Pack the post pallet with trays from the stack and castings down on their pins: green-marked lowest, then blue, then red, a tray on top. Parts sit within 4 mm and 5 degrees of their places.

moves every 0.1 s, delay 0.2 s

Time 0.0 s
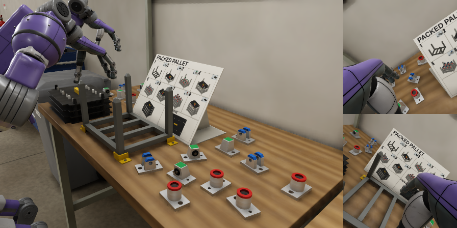C521 R437551467500600500577500564096t515488623i521606624m504606625r487607622e411547390 L428541559500600500423500436096t515512623i521394624m504394625r487393622e359544563

hold
R500498500 L500498500
R499494500e497493498 L499494500e499494499
R499489499e495486497 L499488499e499489498
R499483499e493479496 L499482499e499484496
R500479499e493475497 L500479499e500481494
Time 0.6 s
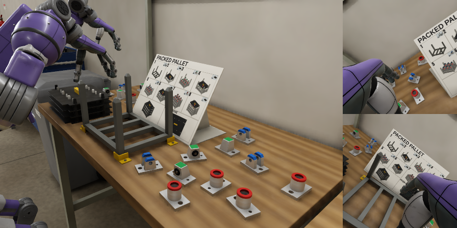C521 R436549467500600500577500564096t515488623i521606624m504606625r487607622e411546390 L428539559500600500423500436096t515512623i521394624m504394625r487393622e359543563

R500473500e492470498 L500474500e500477492
R500471500e491469499 L500471500e500475491
R499475500e493473498 L500474500e500478492
R500477500e494474498 L500476499501500499500e500479493
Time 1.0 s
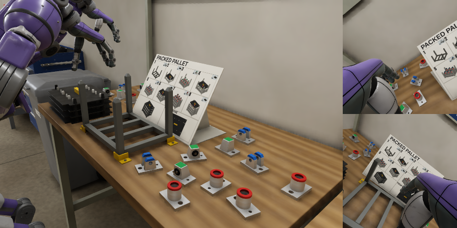C521 R436539466500600500577500564096t515488623i521606624m504606625r487607622e408535389 L428529559500600500423500436096t515512623i521394624m504394625r487393622e358535560

R501479500501500499500e495477498 L500479500e500481495
R500480500e495478498 L500480500e500482496
R499479500e495476498 L500479500e500480495
R500477500e495474499 L500477500e499478494
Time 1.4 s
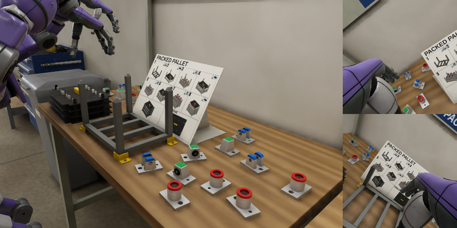C521 R436530466501600501577499564096t515488623i521606624m504606625r487607622e405524389 L428519559501600501423501436096t515512623i521394624m504394625r487393622e358526557

R500477500e495475500 L500477500e499478494
R500479500e496476499 L500478500e499479494
R500479500e496476499 L500479500e500479495
R500478500e496475499 L500478500e499479495
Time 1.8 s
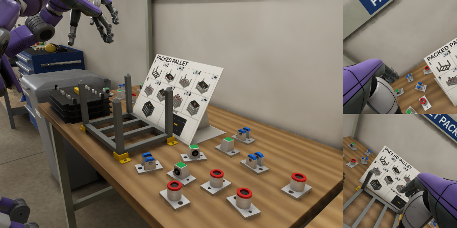C521 R436520466501600501577499564096t515488623i521606624m504606625r487607622e403514388 L428510559501600501423501436096t515512623i521394624m504394625r487393622e358517555

R500476500e495473499 L500476500e499477494
R500478500e495474498 L499478499e499478494
R500479500e495475498 L500479500e499479494
R500478500e494473498 L500478500e498478493
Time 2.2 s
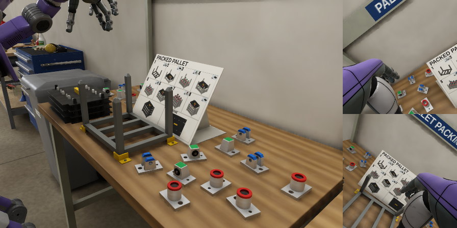C521 R436511466501600501577499564096t515488623i521606624m504606625r487607622e401503388 L427500559501600501423501436096t515512623i521394624m504394625r487393622e358507552

R500479500e494474498 L500479500e498478494
R500479500e495473498 L500480500e498479493
R501483500e496475497 L501484501e499482494
R501488501e496477497 L502490501e500487496
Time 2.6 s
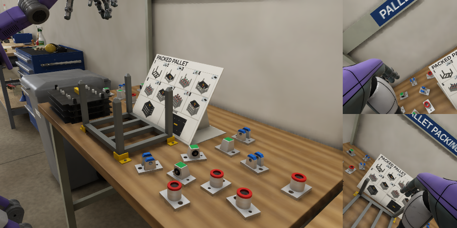C521 R436502466501600501576499564096t515488623i521606624m504606625r487607622e399492387 L427491559501600501423501436096t515512623i521394624m504394625r487393622e357498550

R502496501499500501500e498486498 L502497502499500501500e501494497
L502501502
L501502501
R499498500
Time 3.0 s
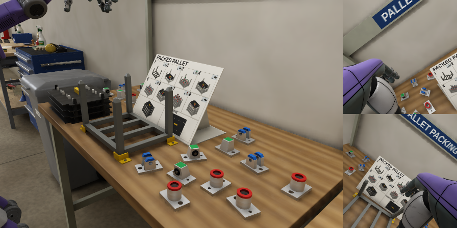C521 R437498467500600500577500564096t515488623i521606624m504606625r487607622e397483386 L428488559500600500423500436096t515512623i521394624m504394625r487393622e357493548

hold
hold
hold
Ri501500500r500494501
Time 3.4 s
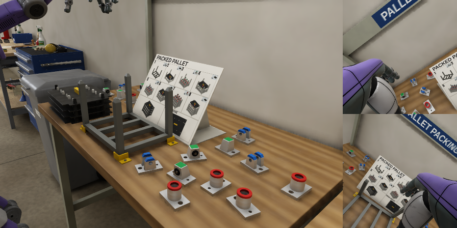C521 R437498467500600500577500564096t515488623i521606624m504606625r487607622e397483387 L428488559500600500423500436096t515512623i521394624m504394625r487393622e357493548

Ri502500500m501500500r500467498
Rm502500500r502438474
Ri502500500r502444453
Rr504469449
Rr502492472
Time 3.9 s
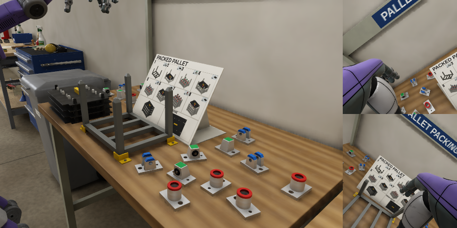C521 R437498467500600500577500564096t515488623i523605624m505606625r486572618e397483387 L428488559500600500423500436096t515512623i521394624m504394625r487393622e357493548

Rr500498491
R500500500r500500495
hold
R501501498501501500500
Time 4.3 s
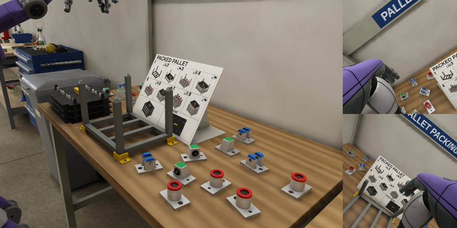C521 R437498467500600500577500564096t515488623i524605624m506606625r490540570e397483387 L428488559500600500423500436096t515512623i521394624m504394625r487393622e357493548

R503503495502503501500
R506506491503504502500e500509493
R508510488504505504500e500513491
R510513486505507505500e501518489
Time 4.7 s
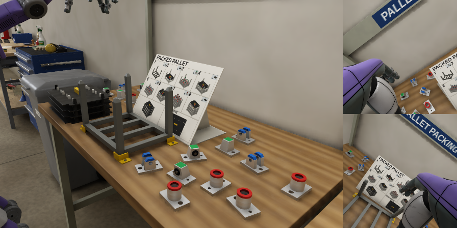C521 R437499466500600501578499563096t515488623i524605624m506606625r490540566e398484386 L428488559500600500423500436096t515512623i521394624m504394625r487393622e357493548

R511517485506509506500e503523488
R511520487507509507500e505526488
R511525489507508508500e507530489
R510529494508508509500e509533492
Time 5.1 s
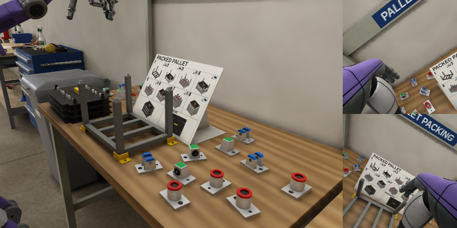C521 R441504461493599509583501555096t515488623i524605624m506606625r490540566e398491381 L428488559500600500423500436096t515512623i521394624m504394625r487393622e357493548

R508532500508507509500e511536495
R506534507507506510500e515537500
R503535516507504510500e519538506
R499534525506502510500e522535511
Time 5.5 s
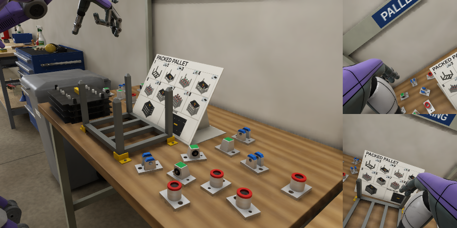C521 R444516459483596522589506546096t515488623i524605624m506606625r490540566e402505378 L428488559500600500423500436096t515512623i521394624m504394625r487393622e357493548

R494533535505499510500e526534519
R489529542503498509500e528529526 Le500500499
R484526548501496507500e530523532
R479520553500494504500e530516538
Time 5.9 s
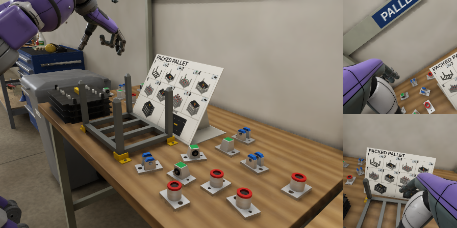C521 R444529469470590531589515544096t515488623i524605624m506606625r490540566e411520382 L428488559500600500423500436096t515512623i521394624m504394625r487393622e357493548

R474517553498493501500e528510539
R470512551497493499500e525500541
R467511549496493497500e523493545
R467508544495493494500e519486543
